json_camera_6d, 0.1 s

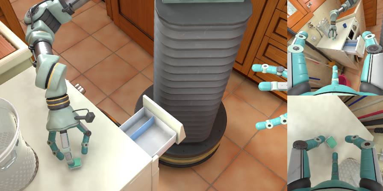R -206 173 813, 17 95 26, -75 29 -59, 60, tips 0 -38 146, 33 19 147, -33 19 147. L 270 -5 647, -96 4 29, 15 -77 62, 142, tips 0 82 147, 71 -41 147, -71 -41 147. Camera 1655, -2 -60 -80
{"right": {"position": [-0.206, 0.173, 0.813], "rotation": [0.638, 0.094, -0.764, -0.752, 0.289, -0.593], "gripper": 0.060, "thumb": [0.000, -0.038, 0.146], "index": [0.033, 0.019, 0.147], "middle": [-0.033, 0.019, 0.147]}, "left": {"position": [0.270, -0.005, 0.647], "rotation": [-0.248, -0.638, -0.729, 0.150, -0.769, 0.621], "gripper": 0.142, "thumb": [0.000, 0.082, 0.147], "index": [0.071, -0.041, 0.147], "middle": [-0.071, -0.041, 0.147]}}

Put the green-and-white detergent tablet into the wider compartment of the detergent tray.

{"right": {"position": [-0.202, 0.194, 0.818], "rotation": [0.638, 0.095, -0.764, -0.752, 0.292, -0.591], "gripper": 0.048, "thumb": [0.000, -0.034, 0.146], "index": [0.028, 0.017, 0.146], "middle": [-0.028, 0.016, 0.146]}, "left": {"position": [0.270, -0.005, 0.647], "rotation": [-0.247, -0.639, -0.729, 0.150, -0.768, 0.622], "gripper": 0.142, "thumb": [0.000, 0.082, 0.147], "index": [0.071, -0.041, 0.147], "middle": [-0.071, -0.041, 0.147]}}
